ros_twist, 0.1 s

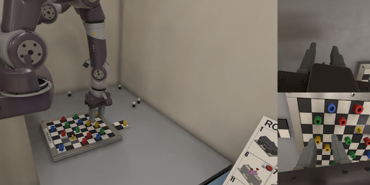R 313 -75 88, -3 13 -99, -98 -22 0, 34. L 497 260 112, 14 -3 -99, -18 -98 0, 34. Base. Camera 26 -783 533, 54 75 -39, 83 -56 7

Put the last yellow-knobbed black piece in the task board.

right_twist: {linear: {x: 0.100, y: 0.001, z: -0.001}, angular: {x: -0.08, y: -0.01, z: -0.67}}
right_gripper: {position: 0.034}
left_twist: {linear: {x: 0.000, y: 0.000, z: 0.000}, angular: {x: 0.00, y: 0.00, z: 0.00}}
left_gripper: {position: 0.034}
cmd_vel: {linear: {x: 0.000, y: 0.000}, angular: {z: 0.00}}
